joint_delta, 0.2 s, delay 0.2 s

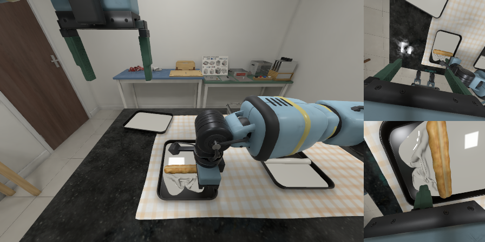R joints 131 25 -98 116 -82 83 -1, 413 -62 17, 0 0 -100, 100 1 0, 0. L joints 155 24 -83 78 120 -116 63, 472 129 326, 0 0 -100, 0 -100 0, 110. Torso joints 370. Base. Head 0 35. Camera 215 0 389, 82 0 -57, 0 -100 0

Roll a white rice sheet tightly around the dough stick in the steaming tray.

R503501504500505504494540 B500500500
